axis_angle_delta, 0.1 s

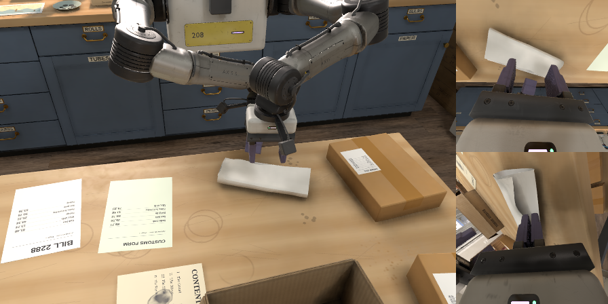R 479 19 906, 61 -27 -74, -68 30 -67, 4. L 598 15 986, 0 -1 -100, -17 -99 1, 54. Base. Camera 1201 -194 1503, -76 16 -63, 19 98 1

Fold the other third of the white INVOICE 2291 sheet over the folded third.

right position: -2.1 -0.2 2.3; rotation: -0.39 0.54 -0.74 0.2; gripper: 0.7
left position: 0.7 1.8 1.5; rotation: 0.00 0.00 1.00 7.5; gripper: 9.4
base: 0.0 0.0 0.0
